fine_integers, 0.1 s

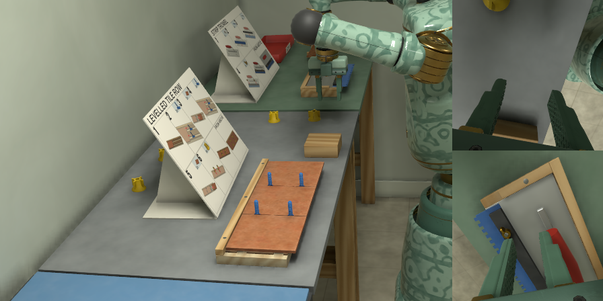R 450 -378 140, 0 1 -100, 97 -26 0, 26. L 387 -8 109, 0 1 -100, -100 2 0, 46. Base. Camera 122 2023 799, 27 -89 -38, -96 -25 -10
44967,-37797,13960,-24848,-19131,-100,2610,38738,-850,10887,-21927,22450,63,4638,0,0,0

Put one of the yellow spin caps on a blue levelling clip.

45877,-40566,13799,-24910,-19170,-60,2610,40121,-2861,10639,-23548,20779,-58,4638,15,0,-4
